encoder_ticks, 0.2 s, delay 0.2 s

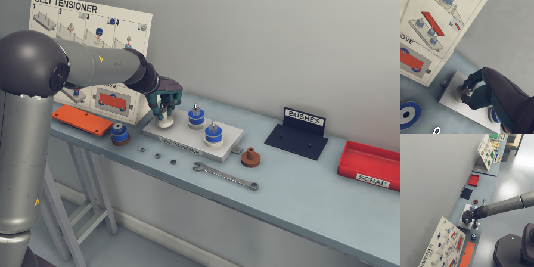R joints 11 27 25 96 -37 25 36, 619 79 944, 0 0 -100, 100 1 0, 9, tips 14 34 124, 24 57 125, 6 59 125, -10 43 56, -22 42 51. Torso joints 606. Base. Camera -100 -523 1641, 64 43 -64, 52 -85 -6
2173,2360,2329,3144,1621,2336,2460,9,14,34,124,24,57,125,6,59,125,-10,43,56,-22,42,51,606,0,0,2048

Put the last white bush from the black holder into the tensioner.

2159,2368,2311,3153,1606,2316,2478,0,17,47,120,23,50,122,6,54,123,-10,44,56,-21,42,51,606,0,0,2048
